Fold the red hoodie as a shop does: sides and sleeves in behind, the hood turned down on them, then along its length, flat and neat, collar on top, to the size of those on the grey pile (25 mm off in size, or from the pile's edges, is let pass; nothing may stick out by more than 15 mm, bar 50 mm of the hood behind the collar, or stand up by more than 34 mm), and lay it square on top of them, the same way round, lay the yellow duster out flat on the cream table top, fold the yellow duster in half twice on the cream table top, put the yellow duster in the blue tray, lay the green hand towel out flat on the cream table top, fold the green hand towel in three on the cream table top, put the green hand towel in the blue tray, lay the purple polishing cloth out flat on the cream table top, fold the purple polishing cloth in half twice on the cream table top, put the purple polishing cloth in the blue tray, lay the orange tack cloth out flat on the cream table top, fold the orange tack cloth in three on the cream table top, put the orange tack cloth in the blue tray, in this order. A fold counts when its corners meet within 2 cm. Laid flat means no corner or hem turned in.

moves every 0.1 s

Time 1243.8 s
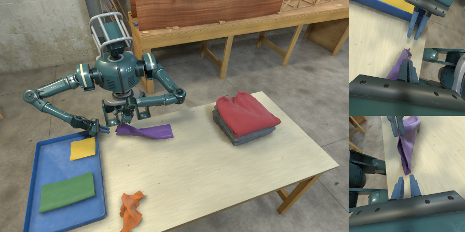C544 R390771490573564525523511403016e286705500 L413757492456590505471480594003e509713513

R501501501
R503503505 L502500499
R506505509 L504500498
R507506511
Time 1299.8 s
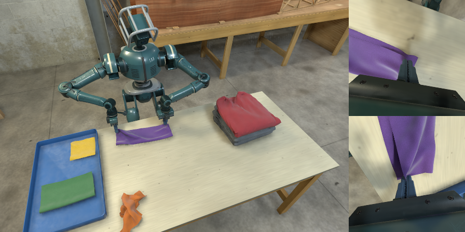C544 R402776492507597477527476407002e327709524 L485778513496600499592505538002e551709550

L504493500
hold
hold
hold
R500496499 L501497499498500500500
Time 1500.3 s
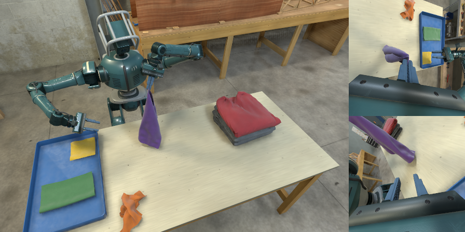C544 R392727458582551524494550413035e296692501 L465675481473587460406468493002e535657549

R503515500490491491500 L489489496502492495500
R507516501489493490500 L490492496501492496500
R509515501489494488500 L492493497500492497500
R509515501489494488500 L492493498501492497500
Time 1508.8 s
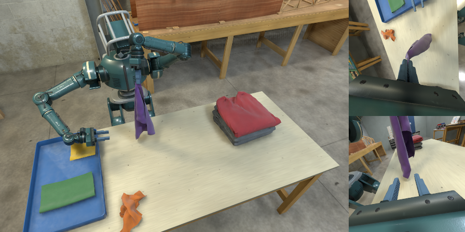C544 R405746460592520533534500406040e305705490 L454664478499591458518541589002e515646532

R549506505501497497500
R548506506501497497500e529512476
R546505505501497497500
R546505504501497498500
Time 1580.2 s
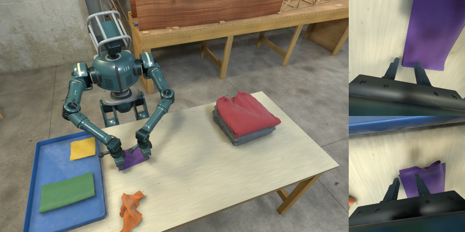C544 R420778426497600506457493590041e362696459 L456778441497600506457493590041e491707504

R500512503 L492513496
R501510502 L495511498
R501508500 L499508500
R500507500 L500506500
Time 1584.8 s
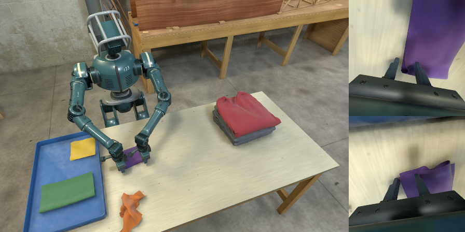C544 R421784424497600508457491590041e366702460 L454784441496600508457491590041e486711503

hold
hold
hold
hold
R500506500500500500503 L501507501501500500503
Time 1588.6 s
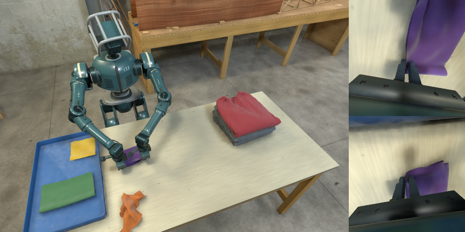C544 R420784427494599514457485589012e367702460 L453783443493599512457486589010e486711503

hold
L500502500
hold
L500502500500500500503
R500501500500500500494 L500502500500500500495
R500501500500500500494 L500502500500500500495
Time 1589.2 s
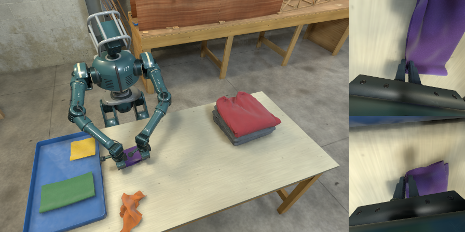C544 R420784427494599514457485589006e367702460 L453783442493599513457486589008e486711503

R500501500500500500495 L500501500500500500495
hold
hold
hold
R500501499500500500490
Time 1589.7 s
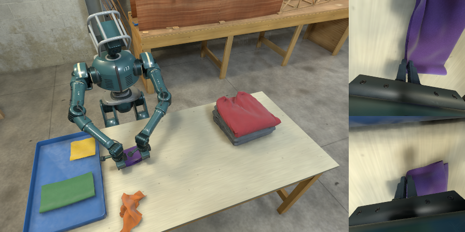C544 R420784427494599514457485589004e367702460 L453783443493599513457485589006e486711503

hold
hold
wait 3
R501492500 L501496500501501499500
R500484500500500501500 L501489500
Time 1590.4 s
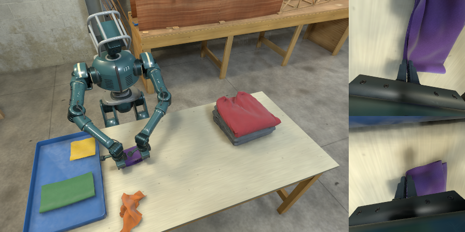C544 R420781427494599514457485589004e367701460 L453781442493599514457485589004e486711502

R499482500501500502500 L500486501502500500500
R499485502503500502500 L500486503503500501500
R499487503504500502500 L499486502503500501500
R499487504504500501500 L499487502503500501490
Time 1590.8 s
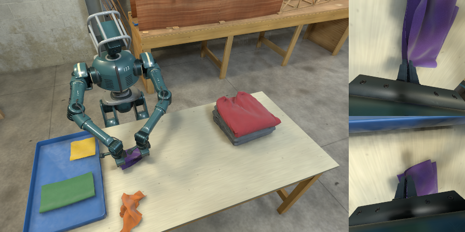C544 R420775428491598518457480588004e367698460 L453775443492598517457481588004e487708502

R499487503503500501500 L499487503504500501500
R498488503503500502500 L499488504504500502500
R499492502 L499492503
R500497500
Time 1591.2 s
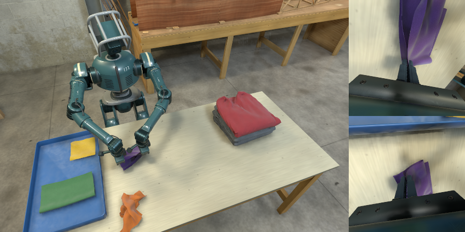C544 R420771429489597521458476588004e367696460 L452771445490597521458476588003e487706502

hold
hold
hold
hold
R502506499 L503506501
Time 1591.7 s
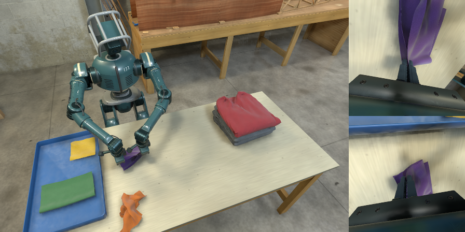C544 R420771429489597521458476588004e367696460 L452771445490597521458476588003e487706502

R505512499 L505511502
R506514499 L506512502
R505513498 L505511501
R504511498499500499500 L503511500499500499500
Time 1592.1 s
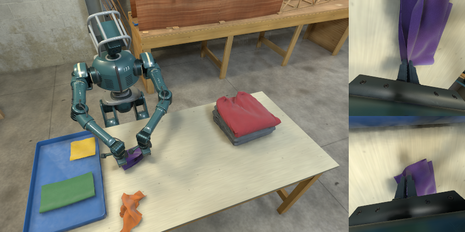C544 R422776428489597521458476587004e372700461 L454776445490597521458476588003e487708502

R503510499498499498500 L503509500498499498500
R502508500496498498500 L503508500497499498500
R502508500496498498500 L502508500497499498500
R502508499497499498500 L502509500497498498500
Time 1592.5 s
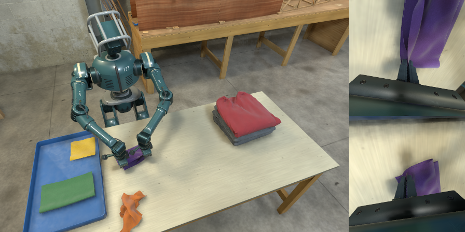C544 R423780428492598517455481587004e371701461 L455780445492598517456481588003e489710503

R502508499497499498500 L502508500497498498500
L501505501498499499500
hold
hold
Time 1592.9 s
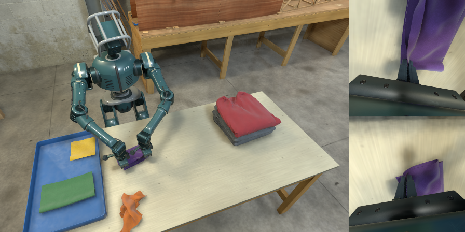C544 R424782428493599514454484587004e370702461 L456781445494599514454485588003e490710504

hold
R500501501499499500500 L501501500
R499502503499499500514 L501501500500499500515
R499502501496499499507 L502501499497499498508
R501500497493499497516 L503501497494499497517
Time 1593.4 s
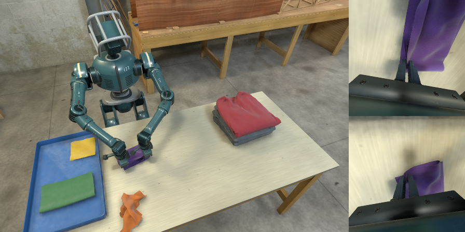C544 R423783429494599511453487587011e368701460 L456782445495599512453487587011e491710504

R503499496492500496500 L501500496492500496500
R503499496492500496514 L502499495492500496517
R503500496492500496500 L502499495492500496500
R502499496492500496510 L503499495492500496510
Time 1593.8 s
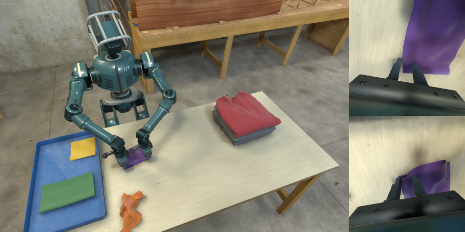C544 R425782427500600499452501588030e363698459 L457782443501600500453500588030e495709506

R502499496493500496500 L502499495493500496500
R502498496494500496503 L501498496494500497503
R502499497 L501499497
R501499498
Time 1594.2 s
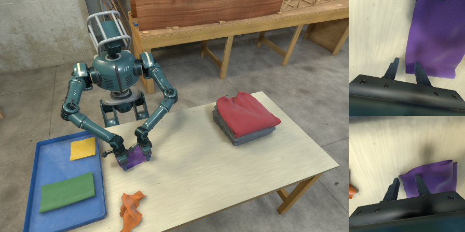C544 R425782425505599490453511587041e360696458 L458781441505600492453510588041e496707506

R501497500 L501497500500500500500
R500493500 L500493500
R500491500 L500491500
R499491501 L499491501
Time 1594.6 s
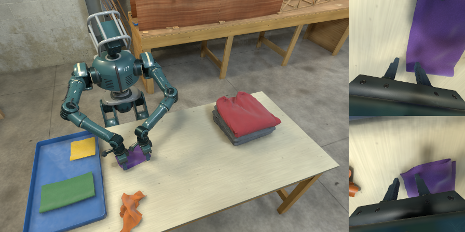C544 R426779425505599490453511587041e360695458 L458778441505599492453510588041e497706506

R494489508 L496490509
R488485515501500501500 L493488517501499500500
R485484518502499501500 L492486521501499501500
R486485518 L492485521501499501500
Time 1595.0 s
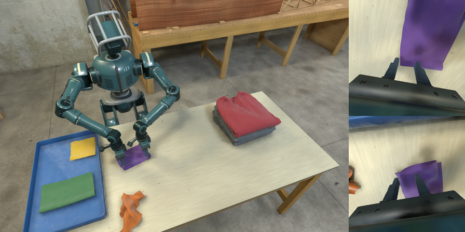C544 R421773430504600492452510587041e354689458 L455773447505600492452509587041e501703508

R486485518502499501500 L492485521502499501500
R487486518e486485502 L492487519
R492492511 L495492511
R497498503 L498498504501500500500
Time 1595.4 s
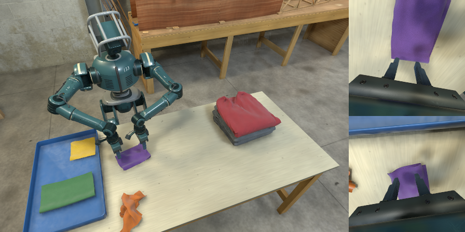C544 R416768437504600493451508587041e347684459 L452768455504600493451508587041e504701510

hold
hold
R498503508500499500505 L494503508500499501505
R495507515 L488507516
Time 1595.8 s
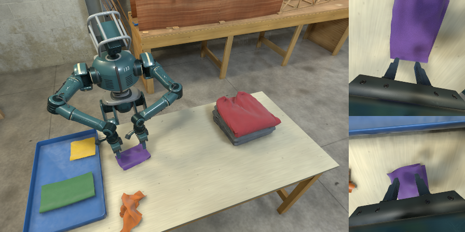C544 R416768438504600493451508587041e347684459 L452768455504600494451507587041e504701510

R494509517500498500500 L486509519499499501500
R494509516500498501497 L486508519499498501497
R494509516 L486508519499498501500
R494508515501499500500 L487508516499499501500
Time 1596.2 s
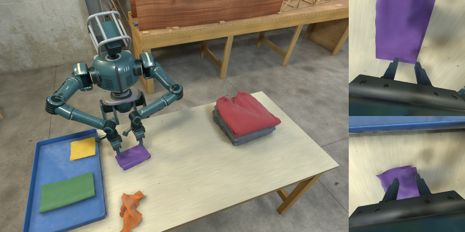C544 R413772446503600493449508586043e344684459 L445772465502600493448508585043e504703511

R496509510 L491509510
R499509503500499500500 L496509503
R501510500 L498509500
R501509500 L499509499
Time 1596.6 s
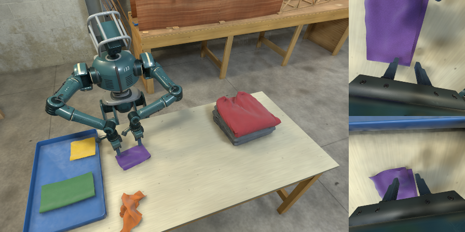C544 R412776448503600494448507585043e344686458 L442776467502600492448508585043e504706511

R501506500
L500502499
L500500499
hold
L500500500
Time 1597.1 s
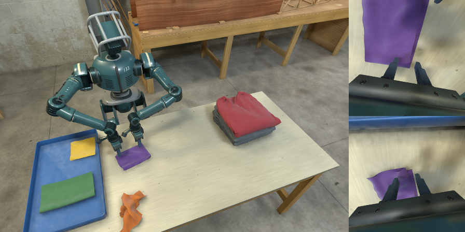C544 R412778448503600494448507585043e345687458 L442778467502600492448507585043e503707510

R499503501 L500503500
R499506502 L500507499500499500500
R499508502 L500509499
R500508501499500499500 L500510499
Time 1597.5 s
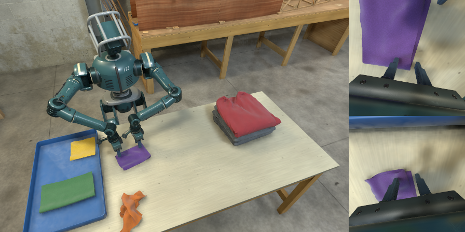C544 R412780449504600494448507585043e345688458 L442781466502600492448507585043e503708510

R500507501 L500509499
R500506501500501500500 L500507499
R500506500 L500505500
R500506500 L500505501
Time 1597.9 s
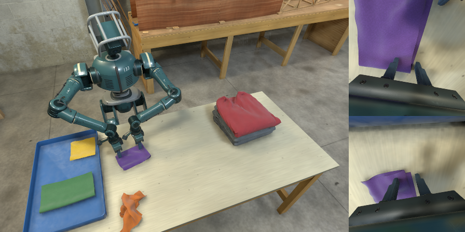C544 R412783449504600493449508585043e345690458 L442784466502600492448507585043e502710510

R499506500 L500505500
R500505499 L500505500
R500504499 L500504500
hold
hold
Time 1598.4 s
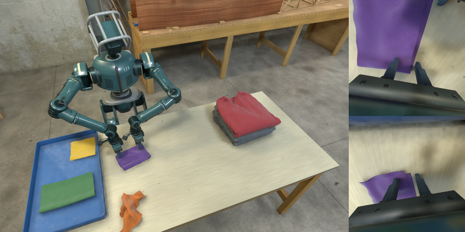C544 R412784449504600493449508585043e346691458 L442784466502600492448508585043e502710510

L500505500501500501500
R500505500502500501500 L500506500502500501500e499500500
L500506500502500501500
R499505499501500500497 L500506500501500501496
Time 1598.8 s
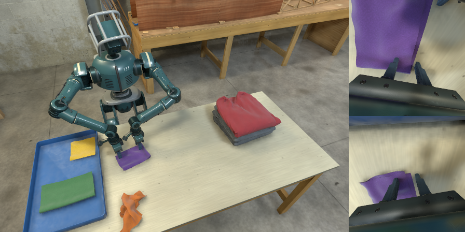C544 R412784449503600494448507585043e346691458 L442784466501600494448506585043e501710510

R500505499
R500505499500500500495 L501506499500499500493
R500505499 L501506499
R500504499501500500495 L502506499500500500493
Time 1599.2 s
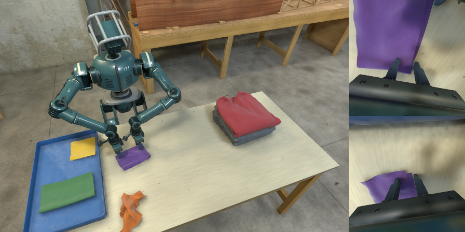C544 R412784448504600492448509585036e346691458 L442784466501600493447506585037e502710510

hold
R500504499500500500496 L502506500500500500496
R501505499 L502505499
R501505499500500500495 L502505499501500499495
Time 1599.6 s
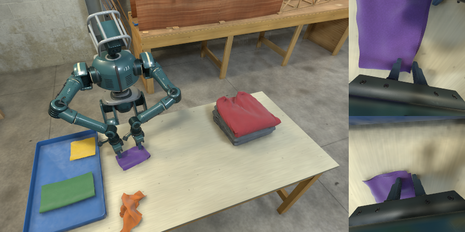C544 R413784448505600492448510585029e346691458 L442784465501600492448507585029e502710510

R500504499500500500500 L502505498500500499500
R499504499500500500495 L502505499500500500496
R500504498499500500500 L502505499500500500500
R500504498499500500495 L502505500500500499495
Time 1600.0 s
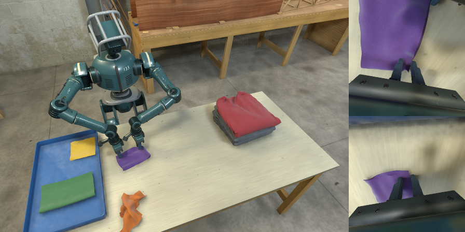C544 R413784447506599490448512585022e346691458 L443784464502600491448508585022e502709510

R500505498499500499500 L503505499
R500505498 L502506499500500499500
hold
R500501499 L500501499
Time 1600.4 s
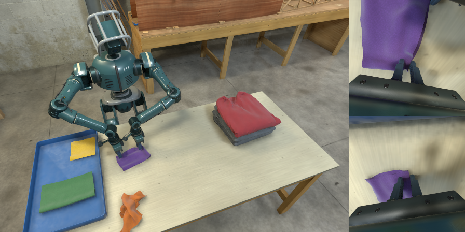C544 R414784447507599488448514585019e346691458 L443784464503599490448510585018e501709510

R500501500500500500496 L500501499501500501500
L501501500500500501504
R500501500 L501501501500500500500
hold
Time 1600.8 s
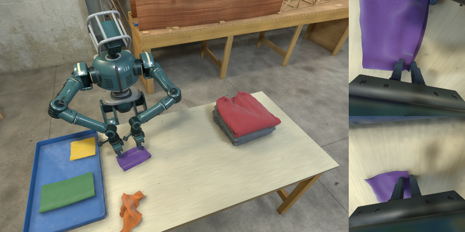C544 R414784447507599488448514585016e346691458 L443784464502600491448509585022e502709510

L500501500500500500496
R500500500501500500507
R499497502501500501500
R498493502501500501515
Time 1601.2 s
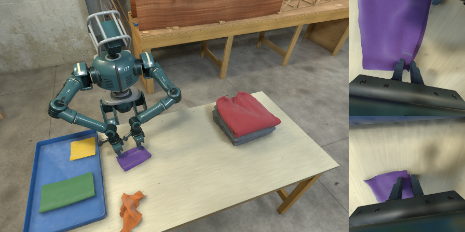C544 R413783447506599489448512585028e346690458 L443784464502600490448509585018e502709510

R498489502503500502500
R499487501504501502528
R501491498503500502500
R502496496502500501500
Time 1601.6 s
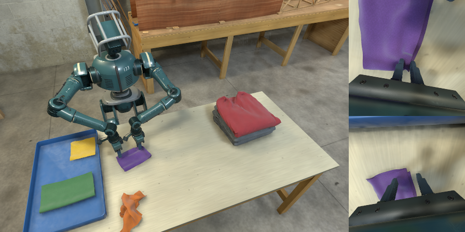C544 R413779447503600494448507585054e345688458 L443784464502600490447509584018e502709510

R503498494502500501500
R503498494502500501521 L499502501
R503499495502501501500
R503499495
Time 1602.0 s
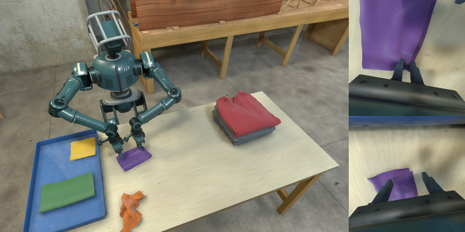C544 R414779446503600495447506585079e347689458 L444784463501600492445507583018e502709510

R503500495
R502501496
R502501496 L498501502498504498500
R502501496
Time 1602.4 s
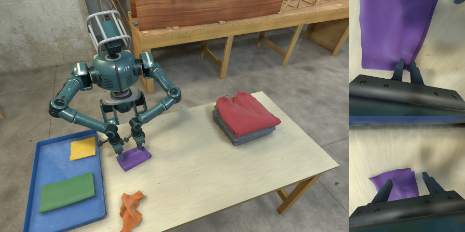C544 R414779445503600494447507584079e347689458 L444784463501600493445506583018e502709510

hold
R501500498503502502500 L497501502
R501500498
hold
R501500498 L497501502496505498500
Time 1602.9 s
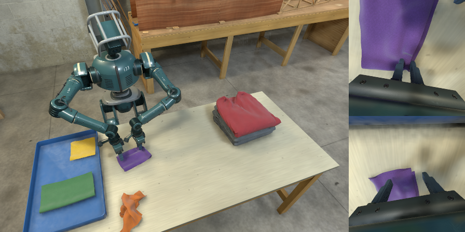C544 R415779445503600495447506584079e347689458 L444784463501600494444506583018e502709510

R498500499 L497502502494506499500
R496500501503503502500 L497502503493507500500
R495500503 L498502502492507501500
R496501503503502502500 L499502501494505501500
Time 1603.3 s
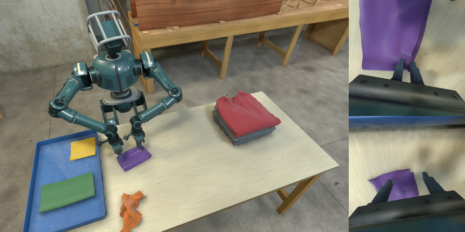C544 R413779445502600497448504586079e346689458 L443784464499599487449511585018e504709512

R498501501
R500501498 L500503500499501500500
R501501497
R502500497
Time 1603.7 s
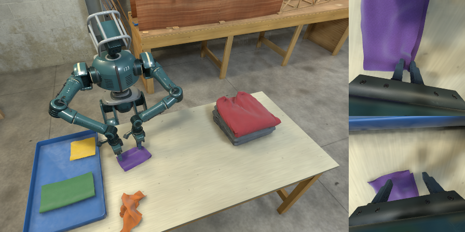C544 R413779445501600498449502586079e347690458 L443784464498599484451513586018e505709512

hold
hold
R502501499499500500496 L500500502501498500506
R505501499498499499500 L500496503502496501515
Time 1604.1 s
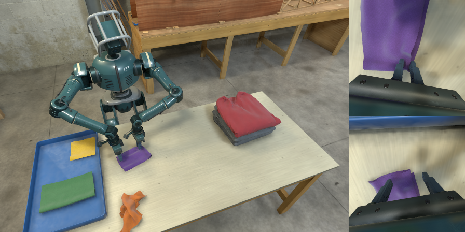C544 R414779444501600498449502586077e348690458 L443784464499599485450513586018e505709512

R506501499 L500489503503497500500
R505500499499499499500 L501485503503498499533
L503489501503500500500
L507495500503500500500
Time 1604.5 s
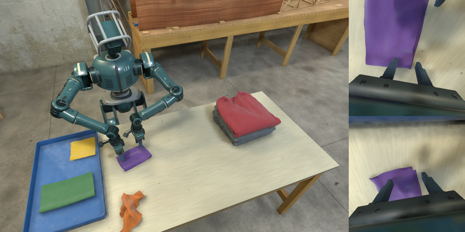C544 R416779444502600496448505585075e349690458 L443779465499599489448509585050e505707512

L508497499503500500500
L507497499502500501516
L505498498
L503500498501500500500
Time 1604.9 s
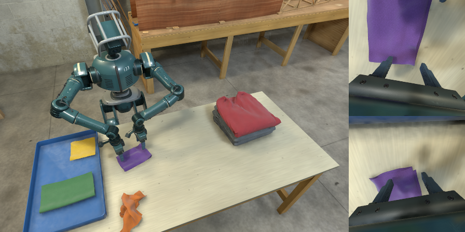C544 R416779444502600496448505585075e349690458 L446778465498600492447506585075e507706513

L501501497
L501501497501500500500
L501502497
L501502497
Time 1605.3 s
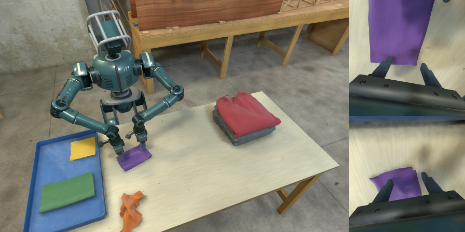C544 R416779444502600496448505585075e349690458 L447778464498600494447504585075e506707513

hold
hold
hold
R501502500 L500503501500501501500
R501505499 L500505501
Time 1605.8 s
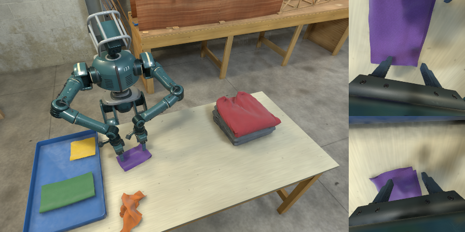C544 R416780444502600496448505585075e349690458 L447779463498600494448504585075e506707513

R501506499500500501500 L500506501
R500506499 L499506500501500500500
R500505500 L499506500
R500506500 L500506500
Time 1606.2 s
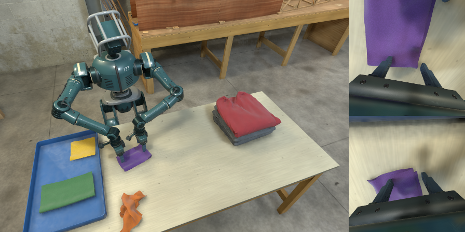C544 R416782444501600496448504585075e350692458 L447781464497600495448503585075e505708513

R500506500 L501506500
R500506500 L501506500
R500506500 L500507500
R500506500 L501508501
